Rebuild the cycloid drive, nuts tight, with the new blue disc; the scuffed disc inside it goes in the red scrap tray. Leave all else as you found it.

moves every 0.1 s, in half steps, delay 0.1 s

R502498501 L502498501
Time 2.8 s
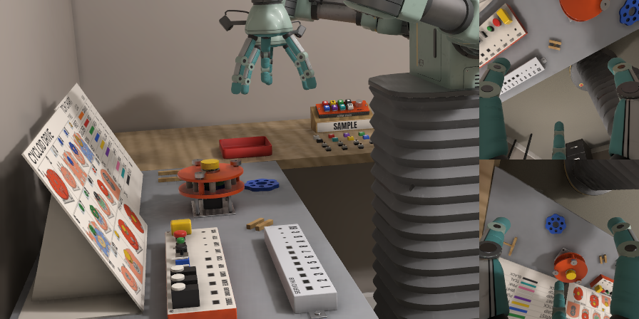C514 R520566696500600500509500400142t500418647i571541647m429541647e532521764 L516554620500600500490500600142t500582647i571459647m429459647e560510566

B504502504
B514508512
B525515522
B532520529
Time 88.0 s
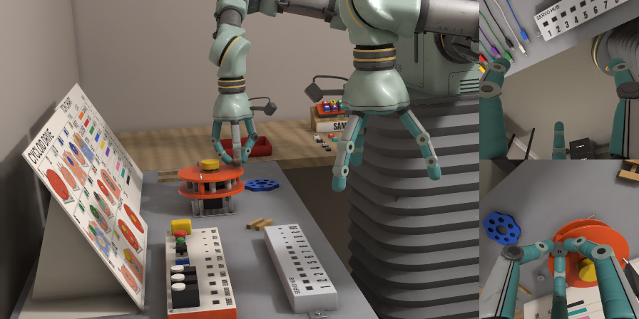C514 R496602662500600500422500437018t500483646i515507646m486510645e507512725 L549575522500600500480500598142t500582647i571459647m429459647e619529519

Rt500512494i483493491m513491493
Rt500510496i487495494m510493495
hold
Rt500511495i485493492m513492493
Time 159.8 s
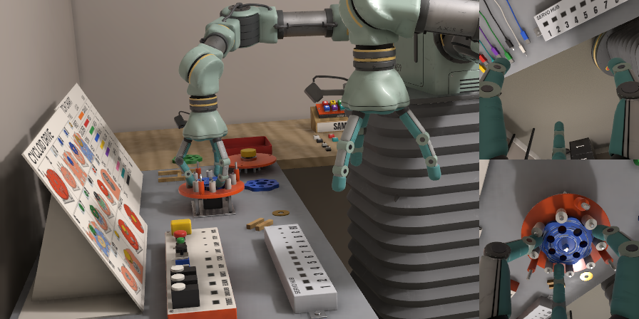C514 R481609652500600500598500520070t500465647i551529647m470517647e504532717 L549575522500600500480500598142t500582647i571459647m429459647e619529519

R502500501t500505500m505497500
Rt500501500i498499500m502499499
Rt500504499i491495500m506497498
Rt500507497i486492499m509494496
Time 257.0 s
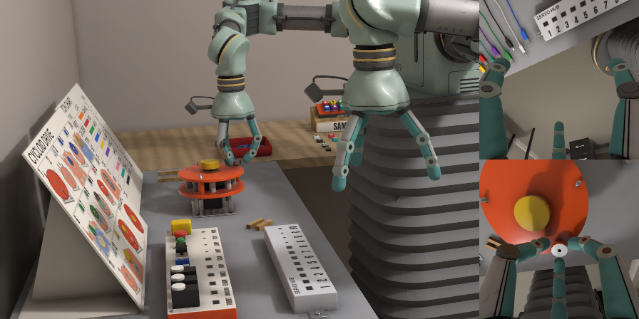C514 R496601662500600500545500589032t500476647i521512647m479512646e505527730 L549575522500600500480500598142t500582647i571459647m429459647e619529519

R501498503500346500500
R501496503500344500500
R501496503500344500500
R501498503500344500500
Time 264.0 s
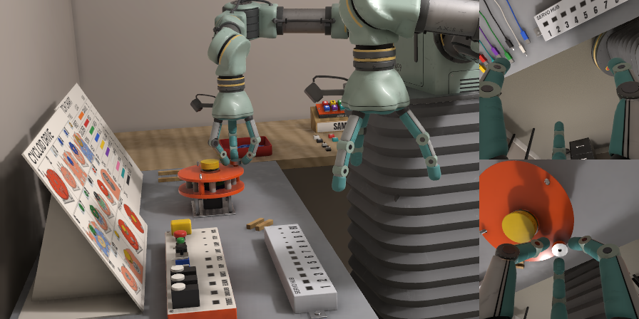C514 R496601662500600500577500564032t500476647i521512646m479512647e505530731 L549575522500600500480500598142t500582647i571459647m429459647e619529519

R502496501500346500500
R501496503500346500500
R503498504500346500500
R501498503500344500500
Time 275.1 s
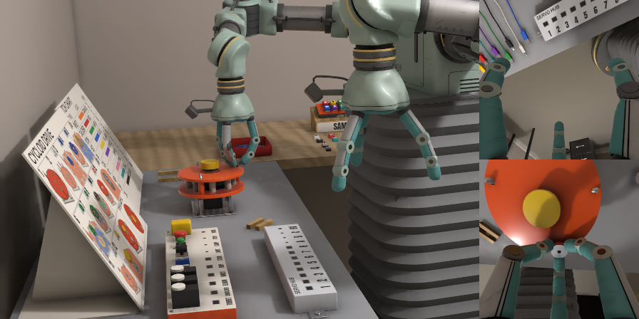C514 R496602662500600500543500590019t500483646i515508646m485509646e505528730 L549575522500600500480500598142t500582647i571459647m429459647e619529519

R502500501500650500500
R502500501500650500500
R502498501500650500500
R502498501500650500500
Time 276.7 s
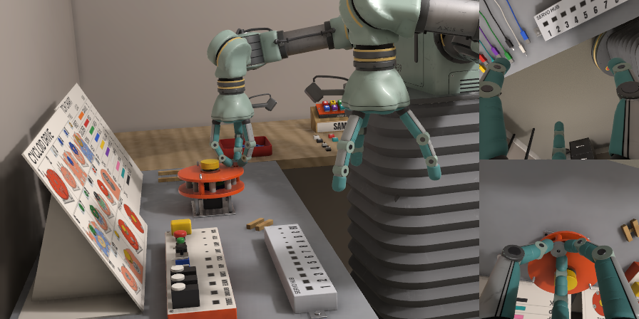C514 R496602662500600500476500403018t500482647i514509646m489511646e506550731 L549575522500600500480500598142t500582647i571459647m429459647e619529519

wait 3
Rt500509496i490498496m506491496
R503496504t500503499i497499499m501496499
Rt500499500i501500500m499500500
R504492502t500498500i502501500m497500500
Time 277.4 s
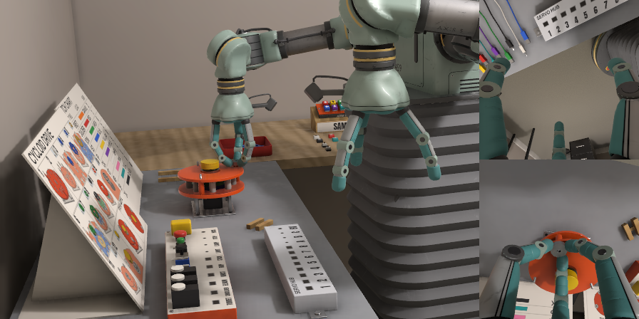C514 R496602662500600500475500403019t500481647i515509646m489513646e506550731 L549575522500600500480500598142t500582647i571459647m429459647e619529519

R504480502t500496500i502502500m496500500
R501464507500496500500t500496500i503503500m496501500
R498454535500480500500t500496500i504502500m493500500
R491452570500460500500
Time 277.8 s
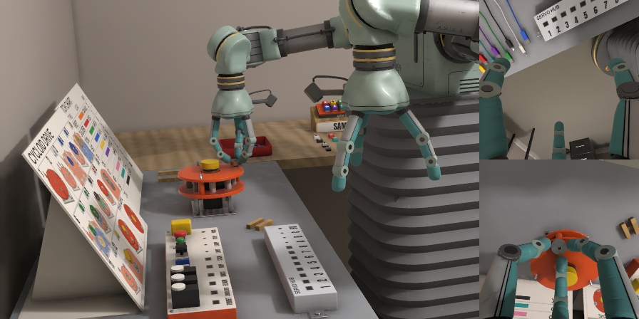C514 R496599662500600500476500403027t500477647i518512646m485513646e506548731 L549575522500600500480500598142t500582647i571459647m429459647e619529519

R488464604500444500500m495499500
R484478624500434500500
R484490633500430500500m499499501
R484496638500430500500
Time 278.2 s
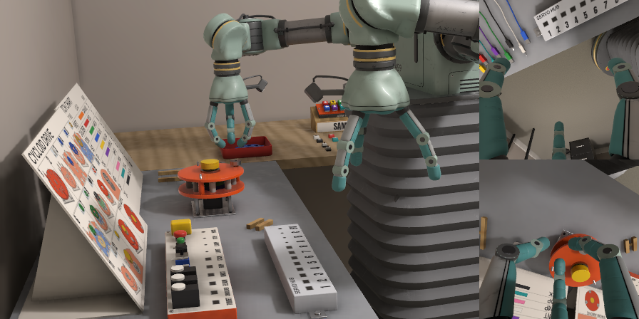C514 R494594678500600500505500400032t500475647i520512646m479513646e508542744 L549575522500600500480500598142t500582647i571459647m429459647e619529519

R484496638500430500500i501500500
R484496638500430500500
R484498638500430500500
R484498638500430500500
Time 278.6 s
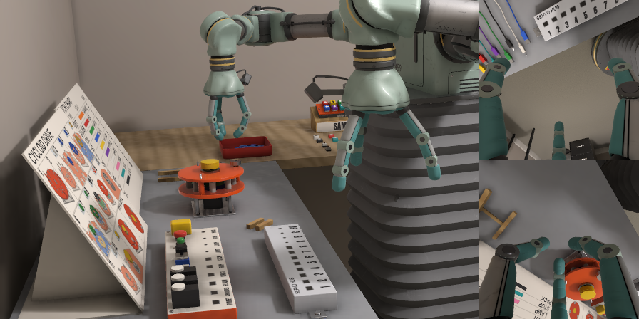C514 R491593699500600500543500410033t500475647i521512646m479512647e516537763 L549575522500600500480500598142t500582647i571459647m429459647e619529519

R484498638500430500500
R484498638500428500500
R484498638500428500500
R484502638502428501500
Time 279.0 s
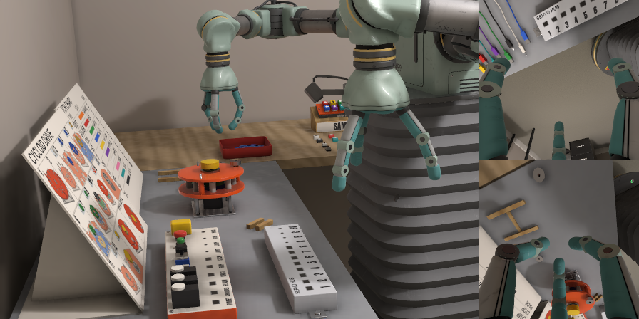C514 R488594721500600499574500433033t500475647i521512646m479512647e527534778 L549575522500600500480500598142t500582647i571459647m429459647e619529519

R485516631502430501500
R486536621502430501500
R491570592500430500500
R496598561500430500500
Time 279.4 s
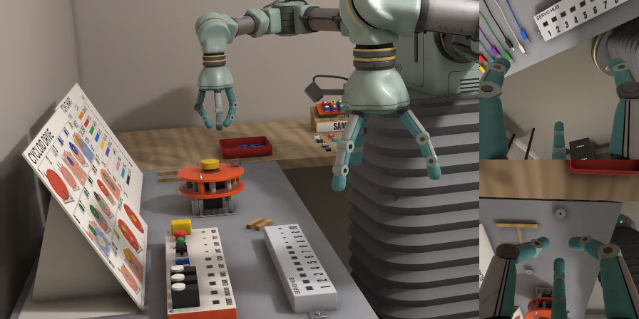C514 R485597742500600500594500466033t500475647i521512646m479512647e537534787 L549575522500600500480500598142t500582647i571459647m429459647e619529519

R500606531500436500500
R500598513502446501500
R502566505501464503500
hold
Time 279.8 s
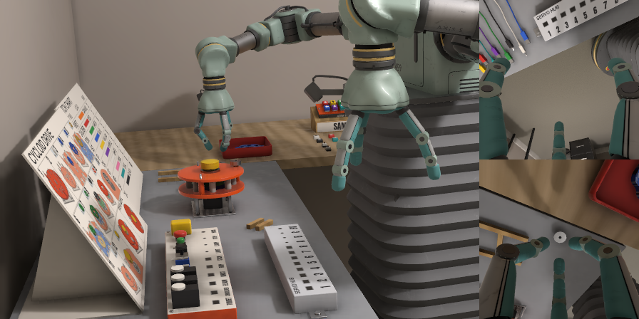C514 R484613747501600500600499499033t500475647i521512646m479512647e539539789 L549575522500600500480500598142t500582647i571459647m429459647e619529519

R502510501499492502500
hold
hold
hold
R504512500
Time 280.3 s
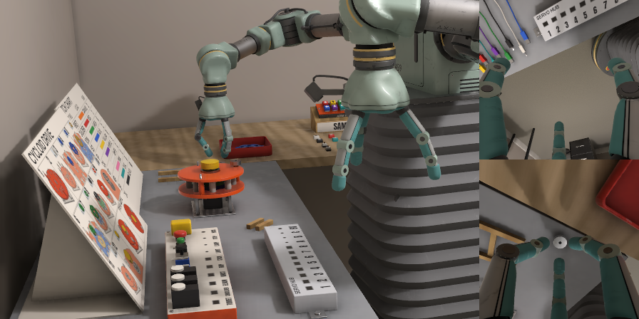C514 R484616748500600500600500505033t500475647i521512646m479512647e539540789 L549575522500600500480500598142t500582647i571459647m429459647e619529519

R506526501
R506538501
R504540500
R503530499
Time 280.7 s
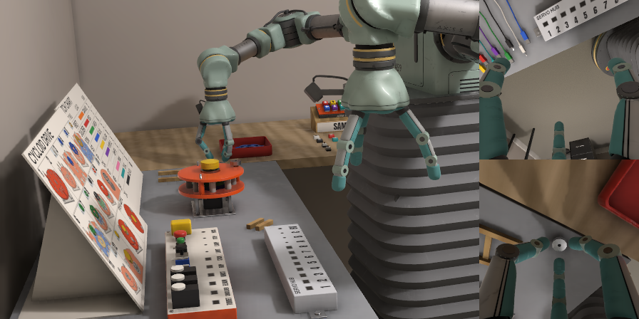C514 R485620747500600500600500505033t500475647i521512646m479512647e539542789 L549575522500600500480500598142t500582647i571459647m429459647e619529519

R502516501
hold
hold
hold
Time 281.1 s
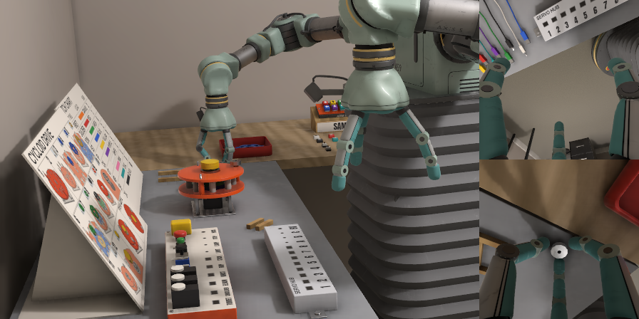C514 R485624747500600500600500505033t500475647i521512646m479512647e539544788 L549575522500600500480500598142t500582647i571459647m429459647e619529519

Rt500506500i496498501m505497500
hold
Rt500506500i496498500m505497500
Rt500502499i497498499m502499499
Rt500505498i494496497m506497497
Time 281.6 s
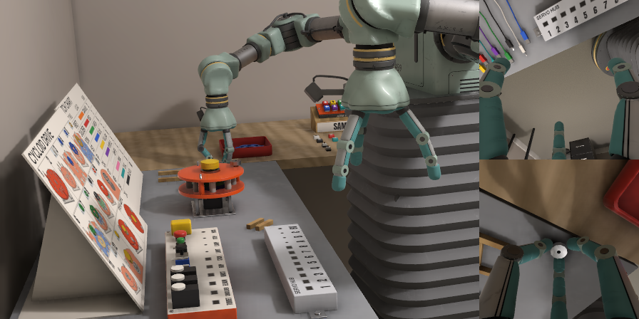C514 R485624748500600500600500505024t500481647i518511647m483510647e539543788 L549575522500600500480500598142t500582647i571459647m429459647e619529519

Rt500507497i491495496m510494495
Rt500509497i489494495m511493495
Rt500507497i492496496m508495496
R502494501
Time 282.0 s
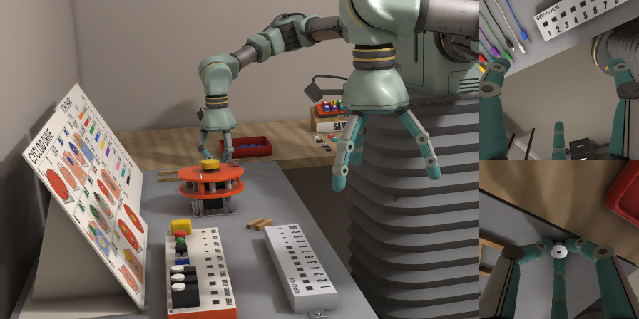C514 R485624748500600500600500505019t500482646i516509646m485509646e539544788 L549575522500600500480500598142t500582647i571459647m429459647e619529519

R502488501i493496497
R502482501
R502474501
R503476499
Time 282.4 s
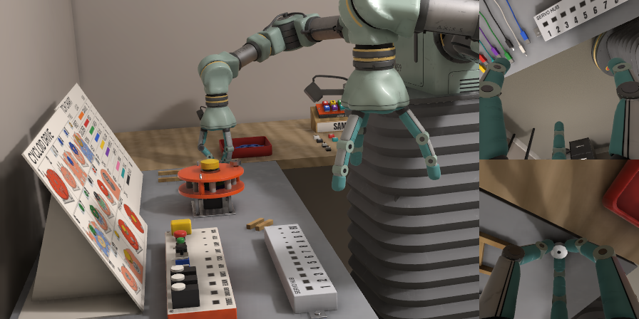C514 R485623748500600500600500505019t500483646i516509646m485509646e539543788 L549575522500600500480500598142t500582647i571459647m429459647e619529519

R503482499
Ri493495496m507494496
hold
hold
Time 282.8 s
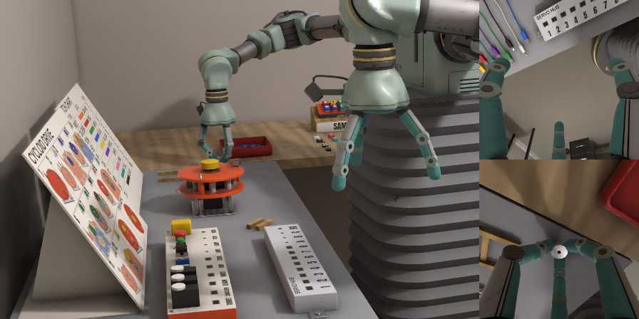C514 R485620747500600500600500505019t500483646i516509646m485509646e539542789 L549575522500600500480500598142t500582647i571459647m429459647e619529519

hold
R502454501500458500500
R500410500500416500500
R500374491500382500500
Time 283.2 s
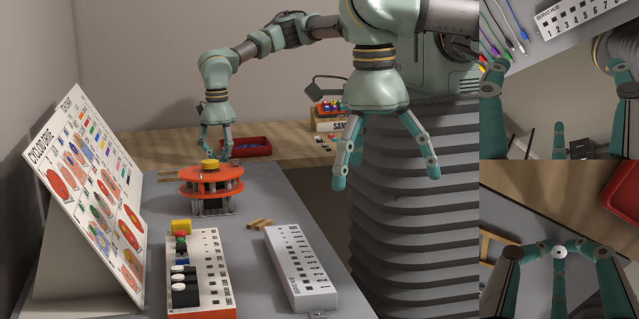C514 R485619747500600500600500509019t500482646i515509646m485509646e539542789 L549575522500600500480500598142t500582647i571459647m429459647e619529519

R498368477500368500500e490434493 Le496500500
R496388442500362500500t500508496i491495496m509493495
R489418407500358500500t500509496i490494495m510492495
R486452378501358498500m510492494
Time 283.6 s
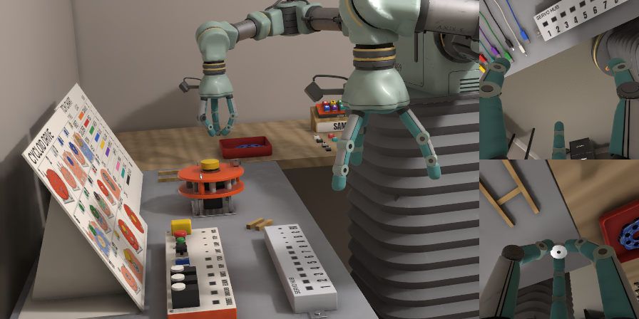C514 R484599744500600499572501570019t500483646i515509646m485509646e539532789 L549575522500600500480500598142t500582647i571459647m429459647e619529519

R484476364501358498500i490493495
R483488357500358500500
R483496357500358500500
R484498355499358502500
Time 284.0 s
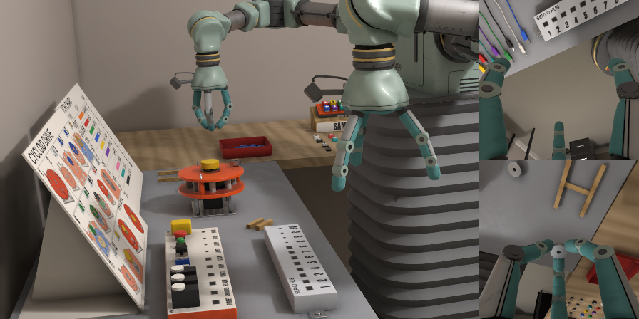C514 R481594723501600500501500600019t500482646i515509646m485508646e527527777 L549575522500600500480500598142t500582647i571459647m429459647e618529519

R484498355499358502500
R484496355498358499500
R483496357498358499500
R483498357498358499500
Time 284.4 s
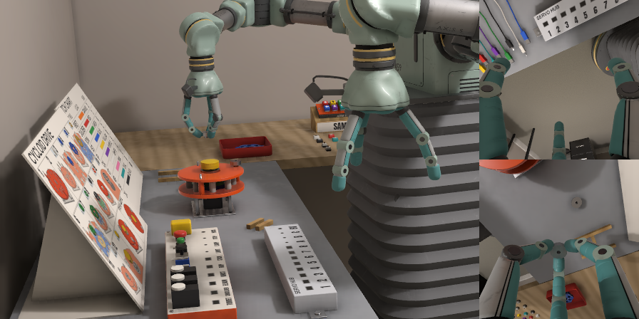C514 R478594700500600500430500571019t500482646i515509646m485508646e515523759 L549575522500600500480500598142t500582647i571459647m429459647e619529519

R484500359497360501500
R486506374499372502500
R488514395499390502500
R494522432500426500500
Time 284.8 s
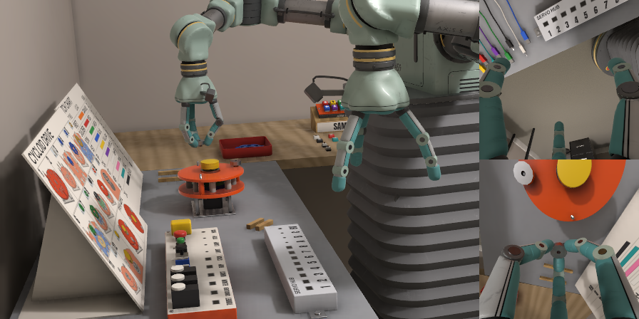C514 R475594677500600500400500502019t500482646i515509646m485508646e507521739 L549575522500600500480500598142t500582647i571459647m429459647e619529519

R498526465
R501520489t500507497i495495497m506495497
R503510499497494501500
hold
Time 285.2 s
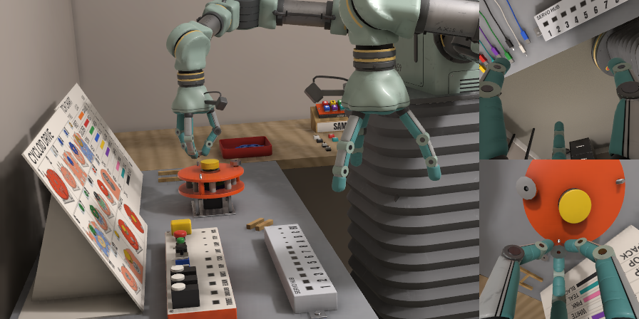C514 R474598668501600501404501471019t500482646i515509646m485508646e505523730 L549575522500600500480500598142t500582647i571459647m429459647e619529519

Ri494495497m506494497
hold
hold
R501502503
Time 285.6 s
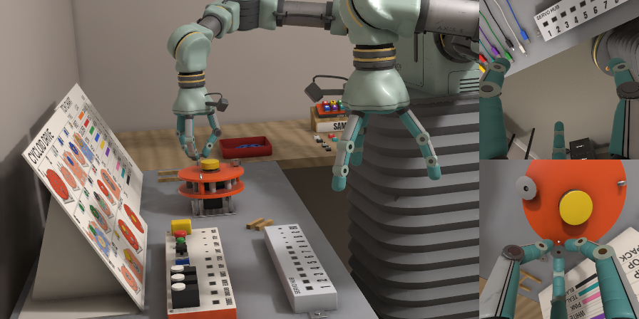C514 R474599668500600500405500469020t500482646i516509646m484508646e505523730 L549575522500600500480500598142t500582647i571459647m429459647e619529519

R501506503
R501510503
R501510503
R501508503
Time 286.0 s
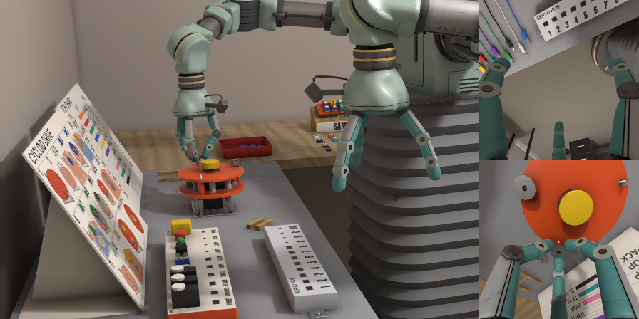C514 R474600668500600500405500469020t500482646i516509646m484508646e505524730 L549575522500600500480500598142t500582647i571459647m429459647e619529519

hold
hold
hold
hold
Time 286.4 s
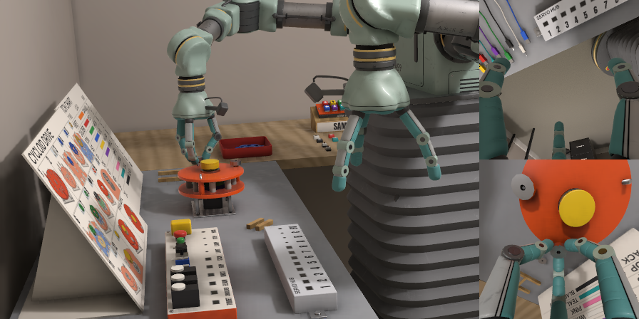C514 R474601668500600500405500469020t500482646i516508646m484508646e505525730 L549575522500600500480500598142t500582647i571459647m429459647e619529519

R504502502
R504506502
hold
R501504503
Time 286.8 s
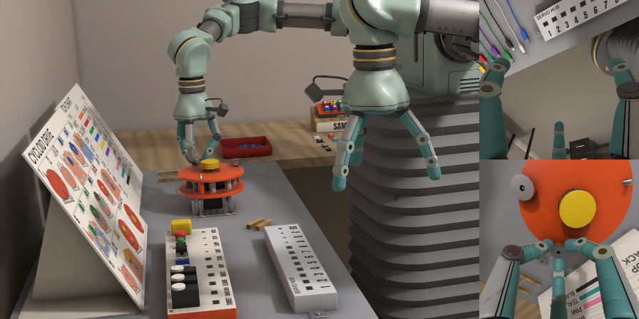C514 R474602668500600500405500469020t500482646i516508646m484508646e505525730 L549575522500600500480500598142t500582647i571459647m429459647e619529519

R501500503
hold
Rt500509496i493495496m508494496
Ri491494496m509493495
R501500503500526500500t500510495i490493495m510493494
R501500503500572500500
R502500501500616500500m510493495
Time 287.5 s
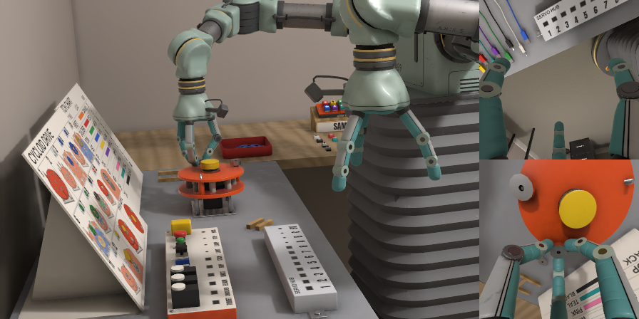C514 R474602668500600500404500472019t500482646i515508646m485508646e505526730 L549575522500600500480500598142t500582647i571459647m429459647e619529519

R502500501500644500500i491494495
R502500501500654500500
R502500501500656500500
R502500501500658500500
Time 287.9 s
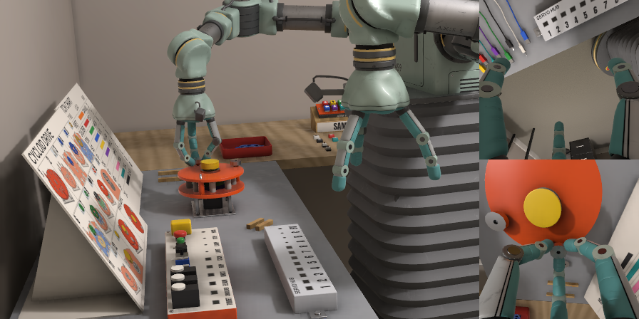C514 R474602668500600500408500540019t500482646i515508645m485509646e505528730 L549575522500600500480500598142t500582647i571459647m429459647e619529519

R502500501500658500500
R502500501500658500500
R502498501500658500500m509491495e499532502
R502500501500658500500
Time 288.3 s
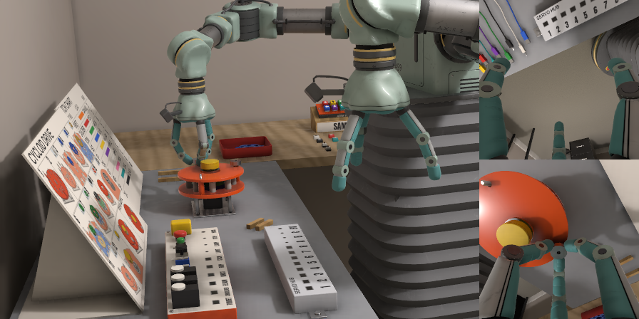C514 R474602668501600500471500596019t500483646i515508645m485509646e505531731 L549575522500600500480500598142t500582647i571459647m429459647e619529519

R502500501499658502500
R500498500501658503500
R500500500500658500500
R500500500500658500500
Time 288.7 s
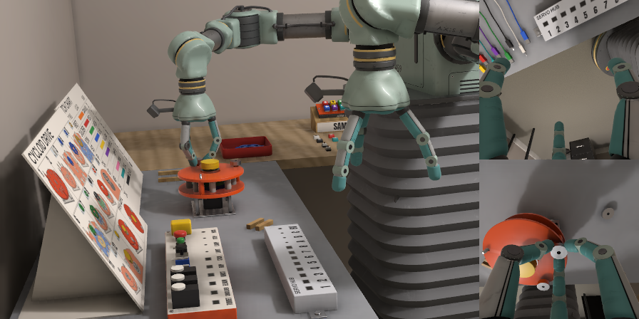C514 R475602668500600500555500584019t500483646i515509645m485509646e505535732 L549575522500600500480500598142t500582647i571459647m429459647e619530519

R499500502500658500500
R499498502500658500500
R499500502500658500500e501538494
R499500502500658500500
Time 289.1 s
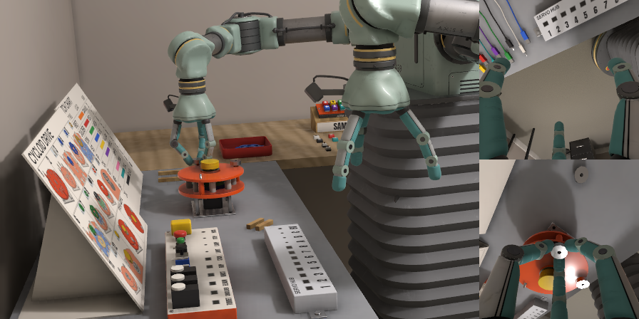C514 R475602668500600500599500512019t500483646i516509646m485509646e505540732 L549575522500600500480500598142t500582647i571459647m429459647e618530519

R499500502500658500500
R501500503500658500500
R501500503502658501500
R501500503502658501500
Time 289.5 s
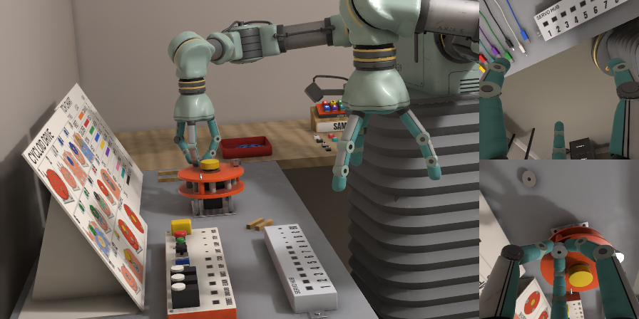C514 R475602668500600500573499432019t500483646i516508646m486509646e505546732 L549575522500600500480500598142t500582647i571459647m429459647e619529519

R501500503500658500500e505544487
R501500503500658500500
R501500503500658500500i489495495m508490494
R502498501500634500500
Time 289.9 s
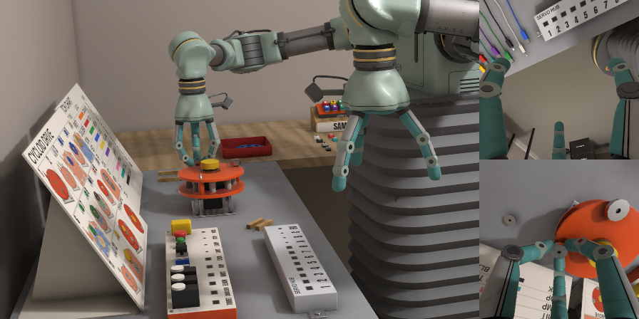C514 R474602668500600500495500400019t500483646i516508646m486509646e506552731 L549575522500600500480500598142t500582647i571459647m429459647e619529519

R502498501500586500500
hold
R501498503500516500500
Rt500508497i493495497m507492496
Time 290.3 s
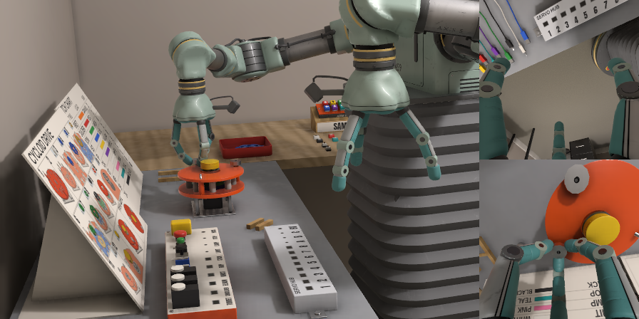C514 R474602668500600500441500419019t500482646i515509645m485508646e507556730 L549575522500600500480500598142t500582647i571459647m429459647e619529519

Rt500507498i495496498m505494497
hold
Rt500506498i496497498m504495498
R501494503t500502499i498499499m502498499
R501490503499492502500t500499500i500501500m499500500
R501490503499452502500t500498500i502501500m498501500e494470504
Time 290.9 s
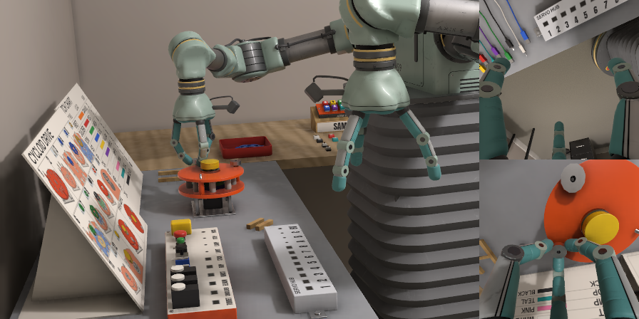C514 R474602668500600500439500421020t500482647i516509646m484508646e507556730 L549575522500600500480500598142t500582647i571459647m429459647e619529519

R503490504500406500500t500497500i503502500m497501500e493462505
R503492504500370500500t500497499m497502499
R504496502500354500500
R502496501500348500500t500498500i502501500m498502500
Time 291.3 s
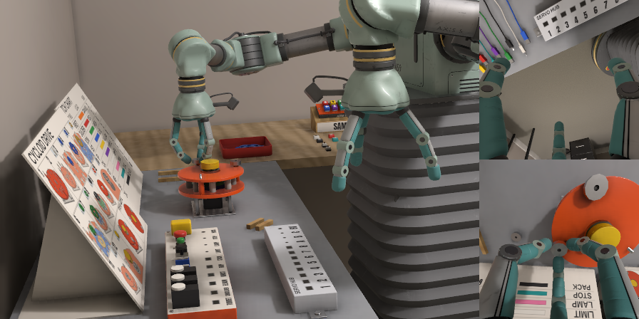C514 R474601668500600500475500403026t500478647i519511646m482509646e506551731 L549575522500600500480500598142t500582647i571459647m429459647e619529519

R502498501500346500500m498502501
R501496503500346500500
R503498504500346500500
R503496504500346500500
